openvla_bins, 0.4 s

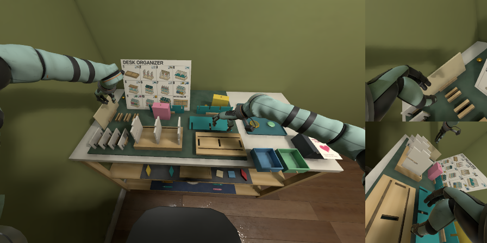R 188 26 591, 0 65 76, -85 -40 35, 54, tips 12 6 104, 17 73 105, 3 73 105. L -370 -103 620, 0 50 87, 100 3 -2, 22, tips 12 -22 104, 18 -57 106, 4 -57 105. Base. Camera 1377, 0 -65 -76

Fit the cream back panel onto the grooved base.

128 128 128 128 128 128 172 128 128 128 128 128 128 128 128 128 78 125 149 124 129 128 71 128 128 128 128 128 128 128 128 128 128 128 128
